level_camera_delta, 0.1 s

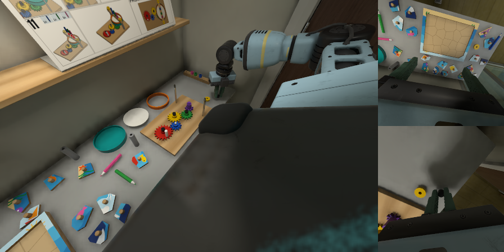R 150 447 557, 0 100 0, 99 0 17, 15. L -435 237 -72, 0 100 0, -58 0 -82, 110. Base. Head -55 52. Camera 1241, 0 78 62, 100 0 0

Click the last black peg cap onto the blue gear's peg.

R464478483500500500485 L500500500 B500500500
